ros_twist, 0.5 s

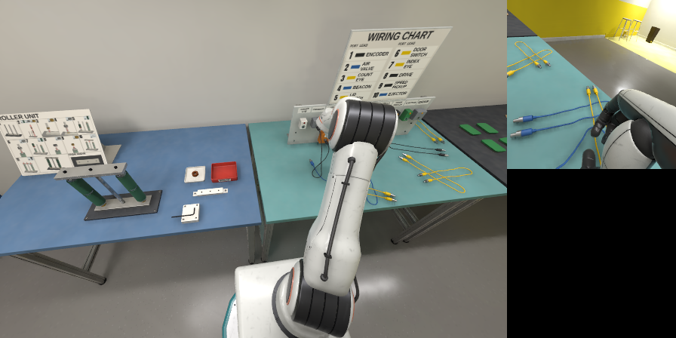R 565 -396 917, 24 -27 -93, -87 -49 -8, 12, tips 24 43 155, 25 91 157, 9 61 105, -14 57 94, -30 56 84. Base. Head -8 49. Camera 20 145 1594, 65 -9 -75, -14 -99 0

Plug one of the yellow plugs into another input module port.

twist: {linear: {x: -0.088, y: 0.013, z: -0.017}, angular: {x: -0.01, y: 0.06, z: -0.66}}
gripper: {position: 0.011}
thumb: {thumb_x: 0.000, thumb_y: 0.000, thumb_z: 0.000}
index: {index_x: 0.000, index_y: 0.000, index_z: 0.000}
middle: {middle_x: 0.000, middle_y: 0.000, middle_z: 0.000}
ring: {ring_x: 0.000, ring_y: 0.000, ring_z: 0.000}
little: {little_x: 0.000, little_y: 0.000, little_z: 0.000}
cmd_vel: {linear: {x: 0.000, y: 0.000}, angular: {z: 0.000}}
head: {pan: 0.00, tilt: 0.00}
